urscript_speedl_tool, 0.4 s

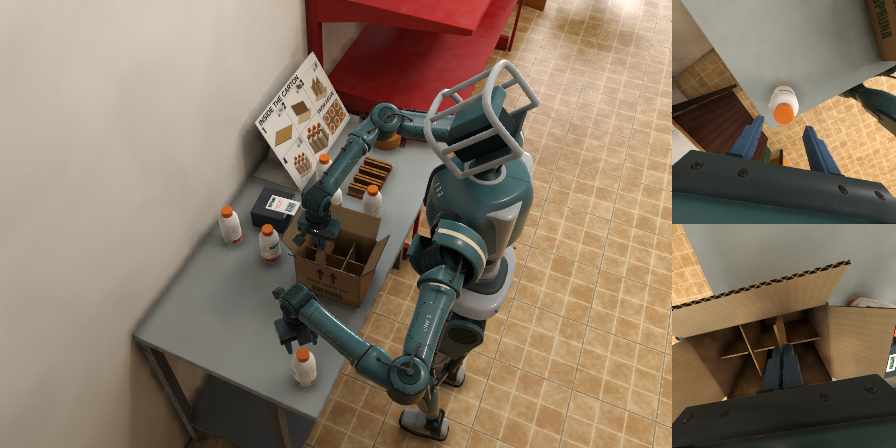R -57 1376 1035, 3 100 8, -92 0 39, 2. L -103 1376 723, 1 100 0, 92 -1 38, 55. Base. Camera 2432, -1 78 63, 100 1 0

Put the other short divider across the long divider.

speedl(in_tool([0.000, -0.001, 0.025, 0.00, 0.00, 0.00]), a=5) # right
rq_move(255) # right
speedl(in_tool([0.000, 0.000, 0.000, 0.00, 0.00, 0.00]), a=5) # left
rq_move(129) # left
set_base([0.000, 0.000, 0.000])
